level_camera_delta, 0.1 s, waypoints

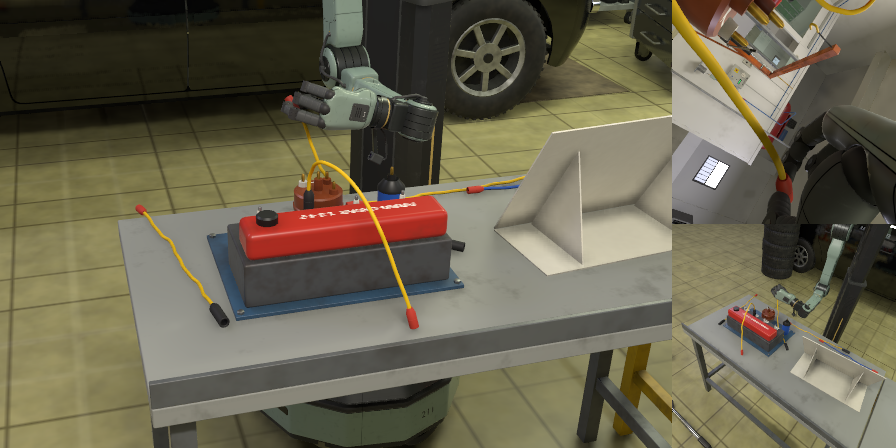R -84 593 1666, -91 -17 38, -33 -24 -91, 2, tips 26 40 129, 28 68 131, 8 54 76, -13 52 67. Base. Camera 843, 1 46 89, 100 -2 0

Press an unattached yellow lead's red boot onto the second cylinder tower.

R511501470476492476498t501513494i500487492m500500500r500500501 B500500500
